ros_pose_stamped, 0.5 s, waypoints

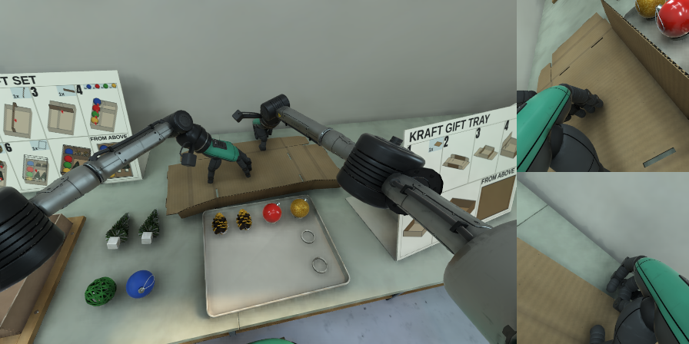R 734 -185 0, -4 0 -100, 100 -1 -4, 28, tips 16 17 107, 16 77 107, 6 44 75, -10 40 66, -21 39 60. L 581 -54 15, 2 -3 -100, -3 100 -3, 96, tips 15 11 123, 21 -103 125, 4 -104 125, -12 -104 122, -28 -101 104. Base. Head -14 38. Camera 139 -19 484, 67 -19 -71, -24 -97 3
right_pose: {position: {x: 0.7345, y: -0.1848, z: -0.0002}, orientation: {x: -0.710, y: -0.704, z: 0.015, w: 0.016}}
right_gripper: {position: 0.0284}
right_thumb: {thumb_x: 0.0159, thumb_y: 0.0170, thumb_z: 0.1065}
right_index: {index_x: 0.0161, index_y: 0.0768, index_z: 0.1074}
right_middle: {middle_x: 0.0063, middle_y: 0.0440, middle_z: 0.0747}
right_ring: {ring_x: -0.0098, ring_y: 0.0402, ring_z: 0.0660}
right_little: {little_x: -0.0213, little_y: 0.0392, little_z: 0.0598}
left_pose: {position: {x: 0.5808, y: -0.0540, z: 0.0151}, orientation: {x: -0.013, y: 1.000, z: -0.016, w: 0.008}}
left_gripper: {position: 0.0960}
left_thumb: {thumb_x: 0.0151, thumb_y: 0.0106, thumb_z: 0.1230}
left_index: {index_x: 0.0209, index_y: -0.1034, index_z: 0.1247}
left_middle: {middle_x: 0.0041, middle_y: -0.1043, middle_z: 0.1254}
left_ring: {ring_x: -0.0124, ring_y: -0.1044, ring_z: 0.1217}
left_little: {little_x: -0.0276, little_y: -0.1012, little_z: 0.1040}
base: {forward: 0.0000, left: 0.0000, turn_left: 0.000}
head: {pan: -0.243, tilt: 0.664}

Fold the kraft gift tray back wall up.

right_pose: {position: {x: 0.7353, y: -0.1846, z: -0.0073}, orientation: {x: -0.710, y: -0.704, z: 0.016, w: 0.018}}
right_gripper: {position: 0.0285}
right_thumb: {thumb_x: 0.0158, thumb_y: 0.0165, thumb_z: 0.1062}
right_index: {index_x: 0.0160, index_y: 0.0769, index_z: 0.1069}
right_middle: {middle_x: 0.0063, middle_y: 0.0440, middle_z: 0.0748}
right_ring: {ring_x: -0.0102, ring_y: 0.0402, ring_z: 0.0659}
right_little: {little_x: -0.0210, little_y: 0.0392, little_z: 0.0602}
left_pose: {position: {x: 0.5806, y: -0.0536, z: -0.0062}, orientation: {x: -0.014, y: 1.000, z: -0.011, w: 0.001}}
left_gripper: {position: 0.0958}
left_thumb: {thumb_x: 0.0131, thumb_y: 0.0056, thumb_z: 0.1240}
left_index: {index_x: 0.0212, index_y: -0.1043, index_z: 0.1245}
left_middle: {middle_x: 0.0014, middle_y: -0.1087, middle_z: 0.1262}
left_ring: {ring_x: -0.0123, ring_y: -0.1037, ring_z: 0.1216}
left_little: {little_x: -0.0279, little_y: -0.1028, little_z: 0.1037}
